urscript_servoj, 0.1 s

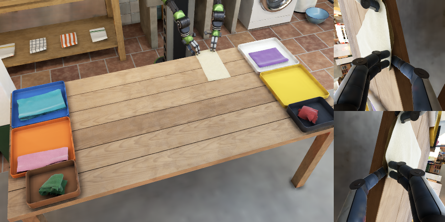R joints -17 -5 71 4 -55 -17, 487 -62 11, 67 42 -61, 52 32 79, 0, tips 0 -11 146, 12 6 148, -12 6 147. L joints -17 -5 72 3 -55 -14, 486 63 12, 68 -39 -61, -53 30 -79, 0, tips 0 11 145, 12 -7 146, -12 -6 147. Torso joints 810. Base. Camera 2161 -784 1393, -64 19 -74, 29 96 0
servoj([-0.2933, -0.0809, 1.2417, 0.0692, -0.9540, -0.2980]) # right
rq_move(255) # right
set_thumb([0.000, -0.011, 0.146]) # right
set_index([0.012, 0.006, 0.148]) # right
set_middle([-0.012, 0.006, 0.147]) # right
servoj([-0.3038, -0.0873, 1.2492, 0.0582, -0.9539, -0.2460]) # left
rq_move(255) # left
set_thumb([0.000, 0.011, 0.145]) # left
set_index([0.012, -0.007, 0.146]) # left
set_middle([-0.012, -0.006, 0.147]) # left
set_torso([0.810])
set_base([0.000, 0.000, 0.0000])

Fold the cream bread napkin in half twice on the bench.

servoj([-0.2936, -0.0817, 1.2411, 0.0680, -0.9549, -0.2967]) # right
rq_move(254) # right
set_thumb([0.000, -0.003, 0.142]) # right
set_index([0.012, -0.002, 0.144]) # right
set_middle([-0.012, -0.002, 0.144]) # right
servoj([-0.3034, -0.0890, 1.2529, 0.0574, -0.9560, -0.2466]) # left
set_thumb([0.000, 0.005, 0.143]) # left
set_index([0.012, -0.003, 0.145]) # left
set_middle([-0.012, -0.001, 0.145]) # left
set_base([0.000, 0.000, -0.0003])
